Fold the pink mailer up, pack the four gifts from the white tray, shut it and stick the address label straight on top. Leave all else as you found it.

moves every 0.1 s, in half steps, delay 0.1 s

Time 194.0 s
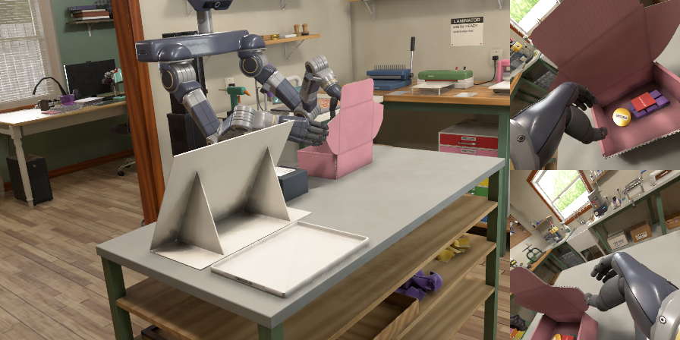C515 R538581657573535559563500422036t515522625i521572625m504572625r488572622l472575609e458598712 L569591735494599487422504562052t515486625i521420626m504420625r488420621l473417609e541593812

L569476578452496537500t500496500i500504500m500504500r500503500l500504500
L571482554452494537500t500496500i500502500m500501500r500503500
L572486532452494537500t500492499i500504500m500502500r500505500l500504500e495504518
L569490516450494537500t499500500i500501500m500501500e502500508
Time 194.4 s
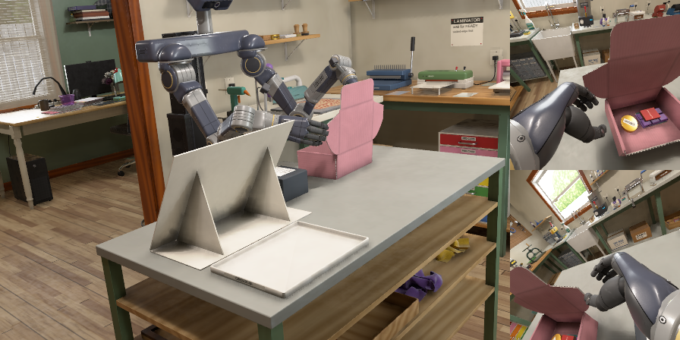C515 R538581657573535559563500422036t515522625i521572625m504572625r488572622l472575609e458598712 L584586749469582451418503557044t515481624i521423626m504422625r488423622l473421609e535599824

L568490504450494535500t500496500i500504500m500503500r500504500l500504500e506496496
L570490490456494533500t500500501i500503500m500503500
L573490478462496528500t500498500i500502500m500501500
L580494461469496522500t500492498i500505499m500502499
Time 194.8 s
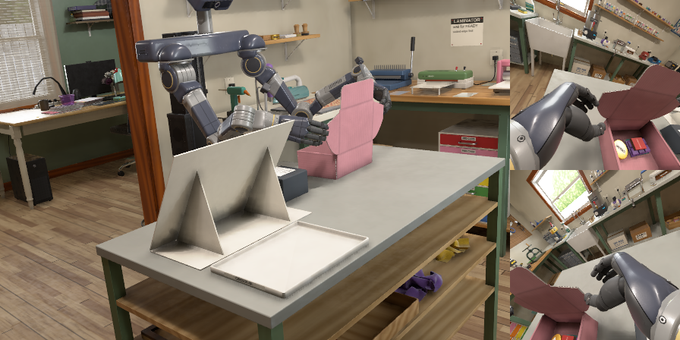C515 R538580657573535559563500422036t515522625i521572625m504572625r488572622l472575609e458598712 L600582747454549426415501553037t515478625i521427625m504425625r488427622l473426609e537598823

L579498449479496515500t500501500i500501500m500503500
L548500465490498507500
L511500487
Lt500502500
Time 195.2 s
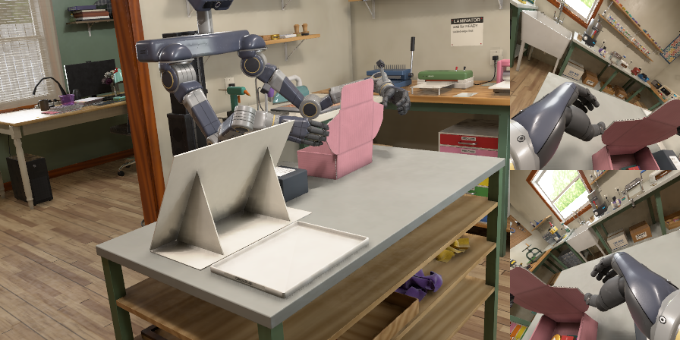C515 R538581657573535559563500422036t515522625i521572625m504572625r488572622l472575609e458598712 L614582740451533420415500552034t515477624i521429625m504428625r488428622l473426609e545589817

L494498500
hold
hold
hold
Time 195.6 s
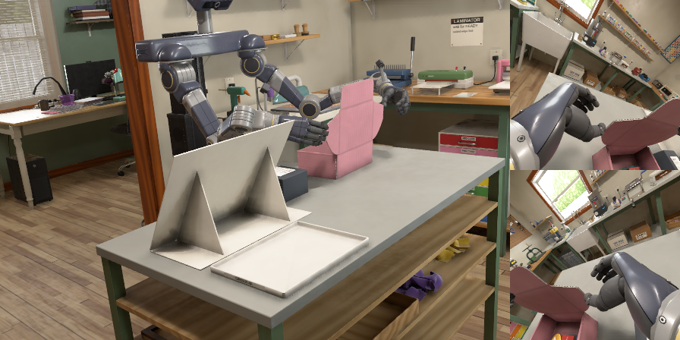C515 R538581657573535559563500422036t515522625i521572625m504572625r488572622l472575609e458598712 L613582739451534420415500552035t515478624i521429625m504428625r488428622l473426609e545589817

R498500500 L498498500
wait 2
L498498500 B499500500
B493504498
B483509495
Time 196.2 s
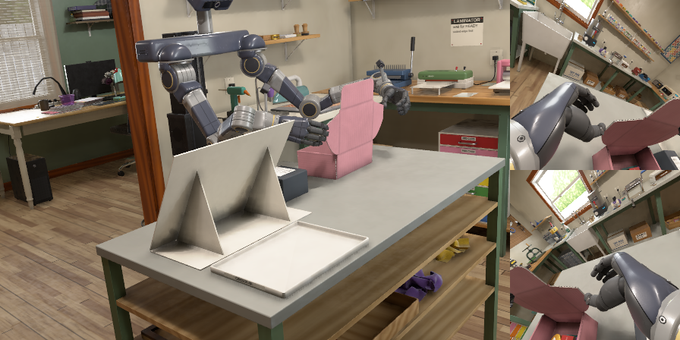C515 R538581657573535559563500422036t515522625i521572625m504572625r488572622l472575609e457598712 L614582739451534420415500552035t515478624i521429625m504428625r488428622l473426609e545589817

R496494506 B479510493
B484507495
hold
hold
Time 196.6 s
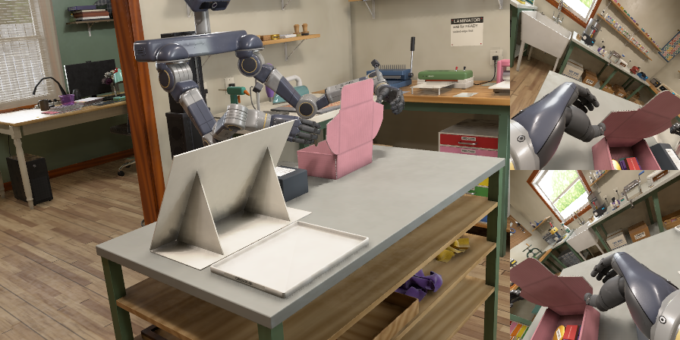C515 R532580664574535558562499421036t515522625i521572625m504572625r488572622l472575609e453598720 L609581745450534420415501553035t515478624i521429625m504428625r488428622l473426609e542589823

hold
hold
hold
hold
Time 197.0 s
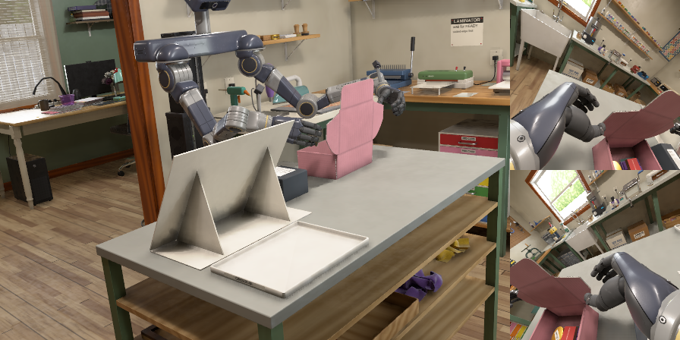C515 R533582662574535558562500421036t515522625i521572625m504572625r488572622l472575609e453598719 L610583743450534421416500554035t515478624i521429625m504428625r488428622l473426609e543589822

hold
hold
hold
hold
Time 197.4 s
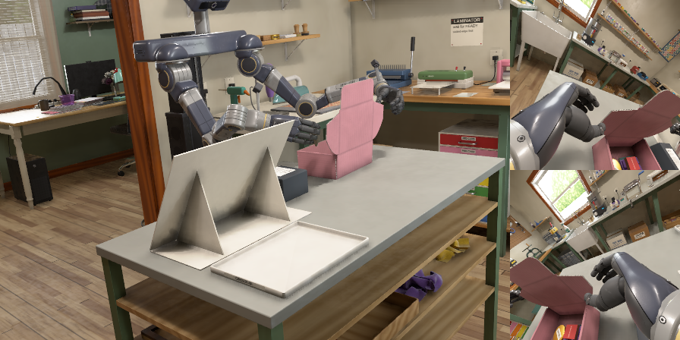C515 R533581663574535558562500421036t515522625i521572625m504572625r488572622l472575609e453598720 L609582744450534420415500553035t515478624i521429625m504428625r488428622l473426609e542589822

R528500496500498500500t500502499r500496500l500496500 L491494478500498500500t500495500i500505500m500504500r500505500l500505500
R556502497t500509499i500497500m500498500r500495500l500495500 L486492459500494500500
R558502507500498498500t500504500m500497500r500497500l500497500 L479498453i500505500m500505500r500505500l500505500
R549502521t500507500i500492500m500491500r500495500l500495500 L472502458t500496500i500505500m500505500r500505500l500505500
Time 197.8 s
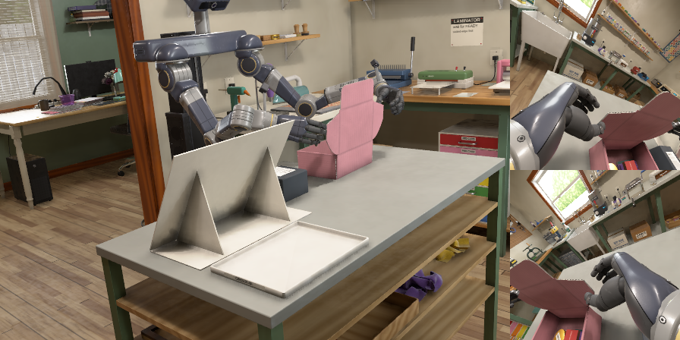C515 R539581662573535559563500422033t515524624i521572625m504572625r488569622l472572609e456595718 L608581739452534419414500552029t515475624i521432625m504431625r488431622l473429609e542589821

R538500532500500500500t500503500i500491500m500490500r500495500l500495500 L468498464t500497500i500505500r500505500
R528498534t500503500i500496500m500495500r500495500l500495500 L470496472t500496500i500505500m500505500r500505500l500504500
R513498521t500503500i500496500m500496500r500496500l500496500 L481498485t500496500l500503500
R502498508t500500499i500499500m500499500l500497500 L492498494t500496500
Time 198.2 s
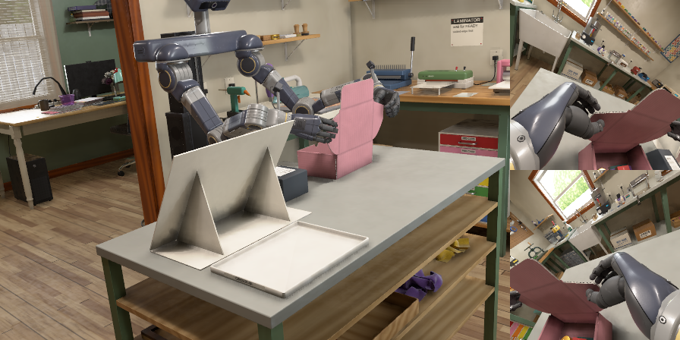C515 R549581669573534560563500423018t515530624i521563625m504563625r488563622l472566609e458595721 L602581730452534419414500551018t515471624i521438626m504437625r488438622l473435609e538592818

Rt500507498i500495499m500497499 Lt500496499i500503499
Rt500502500i500497500m500497500r500497500l500497500 Lt500498500i500504500m500503500r500504500l500502500
Ri500496500m500496500r500495500l500495500 Lt500497500i500505500m500505500r500505500l500504500
Rt500500502i500497501m500496501r500495500l500495500 Li500504500r500505500
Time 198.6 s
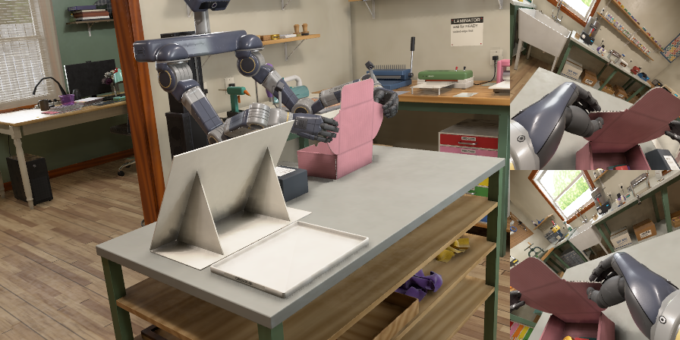C515 R549582669573534559563500422011t515534623i521560625m504560625r488561622l472563609e458595721 L602581730452534419414500551012t515467624i521441625m504439625r488439622l473437609e538592817

Rt500502501i500496500m500495500r500495500l500495500 Lt500497500i500505500m500505500r500505500l500504500
Rt500504500i500495500m500495500r500495500l500495500 Lt499496500i500505500m500505500r500505500l500504500
Rt500506500i500494500m500495500r500495500l500495500 Li500505500m500505500r500505500l500504500
Rt500506500i500495500m500496500 Lt500496500m500504500l500504500
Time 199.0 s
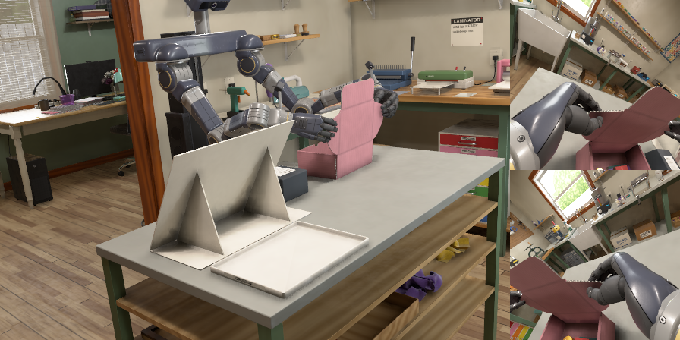C515 R549581669573534559563500422005t515535625i521555625m504555625r488555622l472557609e458595721 L602581730452534419414500551003t515464624i521447626m504446625r488446622l473442609e538592817

Rt500504498i500498499m500499499r500495500l500495500 Lt501493498i500505498m500501499r500505500l500507500
Rt501516493i499493496m500497497r500497499 Lt502480492i499511495m500503497
Rt503528486i499487493m500494496r501495498 Lt504469485i499516492m500506496r500505498
Rt504533484i499484492m501492496r501495497l501498499 Lt504469484i498517491m500507496r501506497l500502500
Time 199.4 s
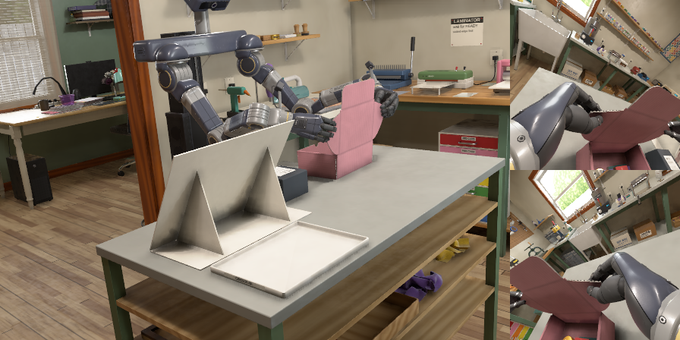C515 R549581669573534559563500423000t515537624i521552625m504552625r487551622l472551609e458595721 L602581730452534419414500551000t515462624i521448626m504448625r487449623l473449609e538592817

Rt504530485 Lt504470484i500520491m501508496r501507497
Ri499483492 Lt504470485r501506497l500501500
hold
Lm500507497
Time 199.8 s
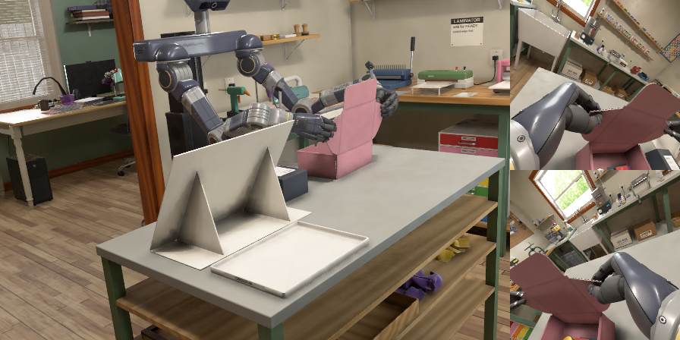C515 R549581669573534559563500423000t516540623i518552625m505551624r487550621l472550609e458595721 L602582730452534419414500551000t516460624i521448626m504449624r487451622l473451609e538592817

hold
hold
R496496502 L496496504
R494494502t501530485
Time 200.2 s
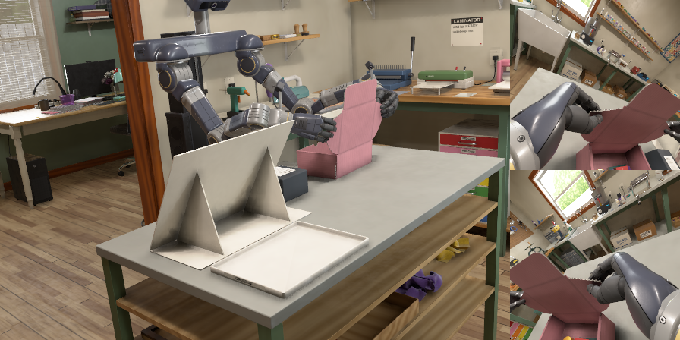C515 R549582669573534559563500423000t517540624i523552625m505551624r488550621l473550609e458595721 L602581730452534419414500551000t516460624i520448626m504449625r487451622l473451609e538592817

L498496504
hold
hold
R496500502502508500500 L496500504500492500500
R492500504502516500500 L492500506500484500500
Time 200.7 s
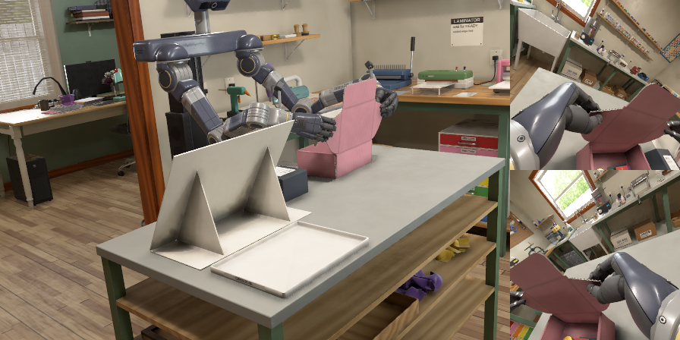C515 R549581669573534559563500422000t517540624i523552625m505551624r487550621l473550609e458596723 L602581730453534419414500551000t516461624i520448626m504449625r487451622l473451609e537594818

R487498511502524500500 L487498511500474500500
R485498517500532500500 L481496511500466500500t502470485i499520490r502506497
R483498521500542500500 L475496511500460500500
R481496525502548498500 L469496510500454500500
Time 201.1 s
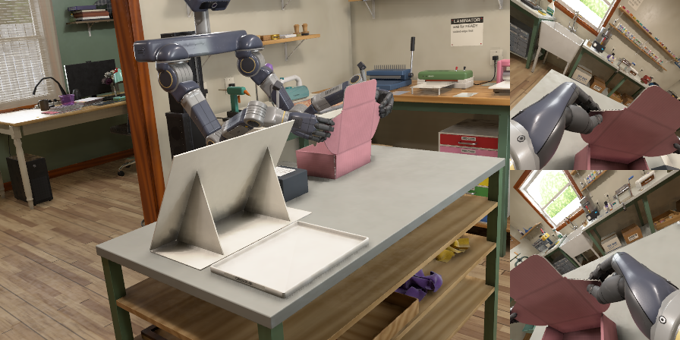C515 R548582671582534546548501413000t517539624i523552625m505551624r487550621l473550609e455601729 L600581732468534412406501534000t516461624i520448626m504449625r487450622l473451609e530600820

R486496529502550498500 L466498508500450502500
R490498531502552500500 L464498504500448502500
R492498535502552500500 L462500500500448502500
R494498536502550498500 L462502496498452502500
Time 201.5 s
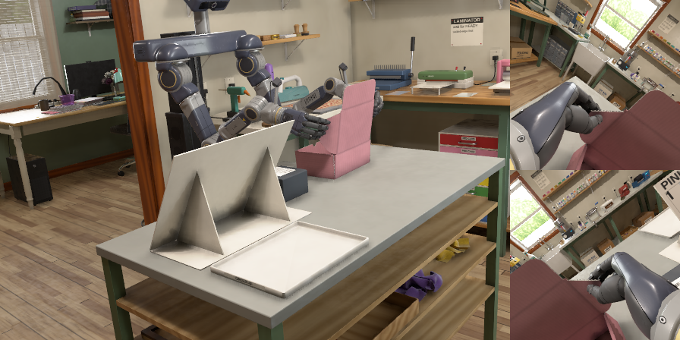C515 R545581675593534512512500401000t517539624i523551625m505551624r487550621l473551609e449608744 L595580734503535406400501497000t515461624i520449625m504449625r488450622l472450609e515609820

R496500536502544498500 L460504494498458502500
R498502538502538500500 L460506492498462502500
R502502538502532500500 L461506490498466502500
R506504536502526500500t501530485m499494497r501494497l502498499 L463508488498474502500i499518491m501506497r501506497l501502499
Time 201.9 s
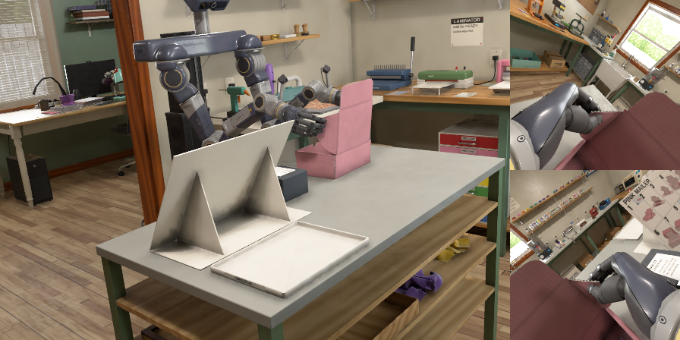C515 R543581682592534480479500402000t516539624i523551625m505551624r487550621l473551609e448608756 L588580734534534412407501464000t515461624i520449625m504449625r488450622l472450609e505611817

R508506536502518500500 L465508484500484502500
R510506535500508500500l500500501 L469510482500492502500
R512506531500502500500 L473510481500496502500
R514508529502500500500 L477512481
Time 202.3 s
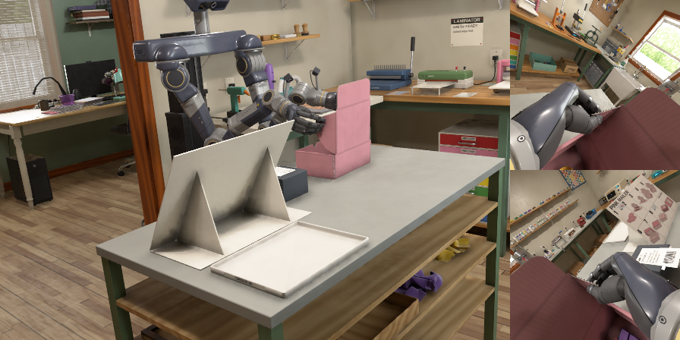C515 R543581688588533467465500406000t516539624i523552625m504551624r487549621l474549608e449607761 L582581733546533418413501451000t516461624i520449625m504449624r488451622l473452608e502612815

R513506523i496482491r501496498l500499499 L485510483
L489510487
Lt501470485i499521490r500504498l500499500
hold
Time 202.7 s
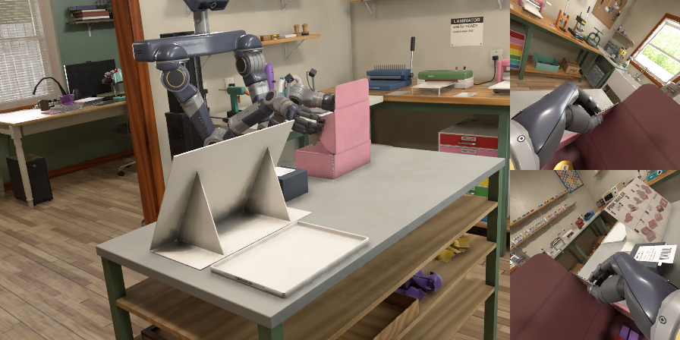C515 R544581690588532464462500407000t516540624i522553625m503552625r488549621l473549609e449607761 L579581731549533419414501449000t516461624i520447626m504448625r488451621l473452608e501612814

R513506513t501527487i498483492r501496498 Lt500472486i499519491m500506497
R509510522502496500500t500524489i498484493l499501500 L485512489498508502500t500475488i499517492m500505498
R506514530500498496500t499522491i498485494m501494498r501497499 L475516491496510500500t499477490i499516493m500504499l499499501
R498518534500496494500t499520491i498486494 L472524498494508498500t499479491r501503498
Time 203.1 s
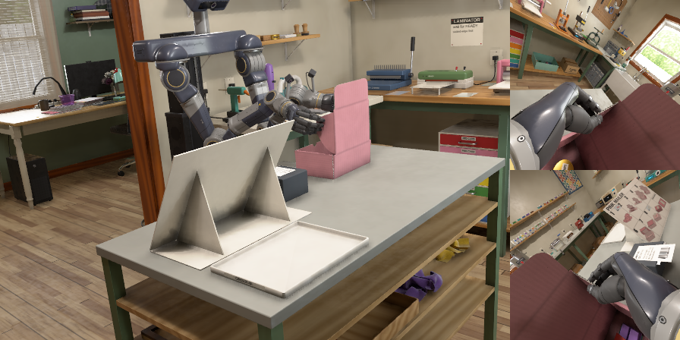C515 R543582692588530462460500408000t515540624i520554625m503553625r488550621l473549608e447608762 L578582732548531418413501450000t515461624i520447626m504448625r487451621l473451609e499613816

R492524537500494492500t500519492i500487494 L470528502492508498500t499480492i499516494
R490530535497494490500t499518493 L468530504492508496500t497480492i496515494r501502499l500501500
R488534533497494490500t499517493i498486494m501492496 L466534504492506496500t497481492
R490538529499492490500t500516494i499486495 L470540506490506497500t499482493m501506497
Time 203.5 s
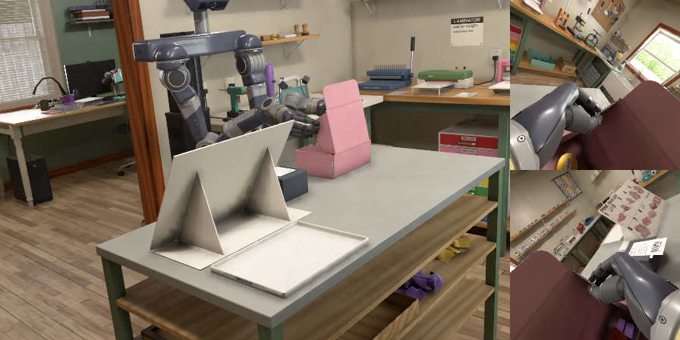C515 R539585696589522461460499408000t514540624i521555625m504554626r488551622l473550608e440611761 L574585735549523416413501450000t515461624i520446627m504447626r488450621l472450609e494614822

R491540527499492490500t501516494 L474542507490506497500r500502499
R491542525498494492500i500487496l500501501 L476544507490504497500l500501500
R493542520498496492500i499487495 L480544507490504497500t500482493
R495544518498496492500i498487495r500497498 L484546505492506496500
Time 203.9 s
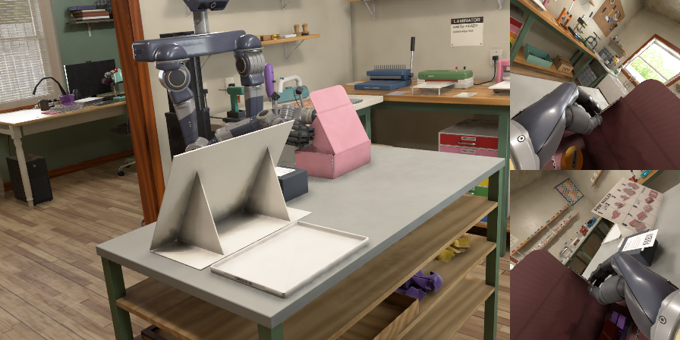C515 R535591700591512461461500408001t514539624i522555626m504554626r488550621l472550609e430614759 L569592739549512414413501450000t514461624i521446626m504446626r487450622l472451609e487615831

R497542514498496492500 L488544503494506498500
R503530510 L492532498498504500500
Rt503517494l500499500 L496518494
R506512506
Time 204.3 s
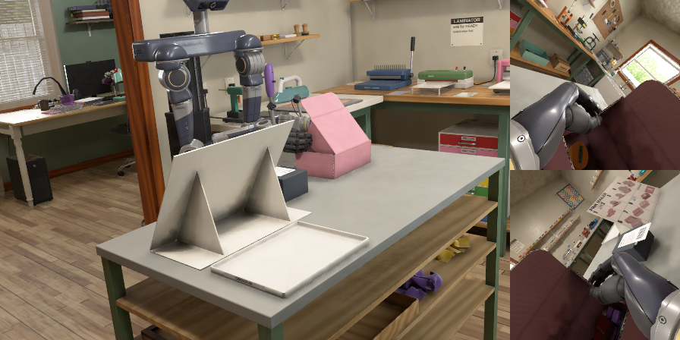C515 R533596702592505461461500408001t514538624i521554626m504554626r488549621l473551609e424615757 L568596741549506413413501451000t513462624i521446626m505447626r487450622l474452609e482615836

Lt502482493i499515494l496499500
hold
Lt503482493l494499500
Lt502486495i499511496m500504498l496499501
Ri499486494r500499500l498499500 Lt500495499i499504499m500501500r500501500l498500500
Lt500501500i500499500m500499500r500499500l499500500
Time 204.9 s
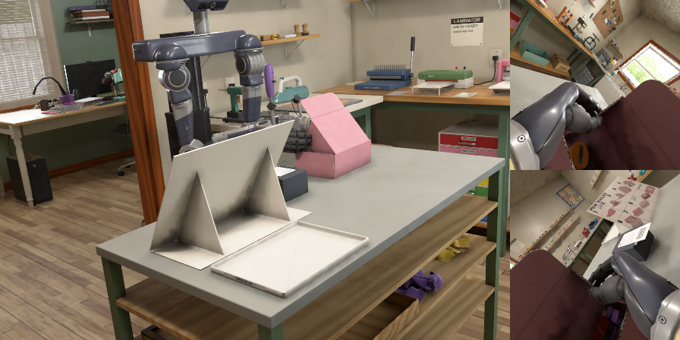C515 R533596702592505461461500408001t514538624i521554626m504554626r488549621l473550609e424615756 L567597741549506413413501451000t514462624i522446626m504447626r487450621l476452609e482615836

L498512492t499502500i500498500m500498500r500497500l499499500
Lt500503500i500497500m500496500r500496500l498496501
R508510506t504518493r501498499l496500500 Lt499504500i499497500m500495500r500495500l499497500
Lt500509500i500491498m500489499r500490500l496480500
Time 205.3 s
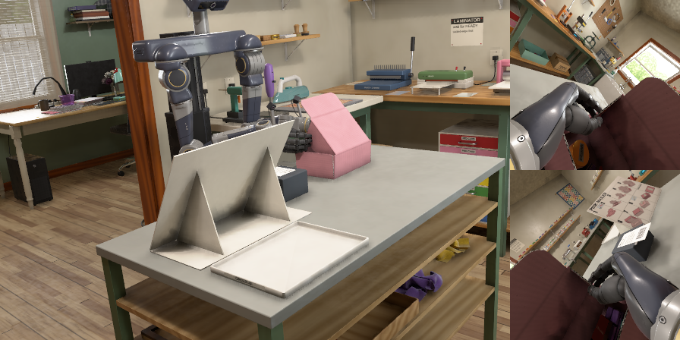C515 R533596702592505461461500408000t514538624i521554625m504553625r487549621l474549609e424615756 L567597740548507412412501452007t514465624i522442627m504444626r487447622l477450609e482615836

Lt501506500i499489498m500491499r500492499l496480500
Li499490497m500494499r500491500l496484500
Ri499487495r500499500l499500500 Lr500494500l497489499
L496502504i500501500r500495501
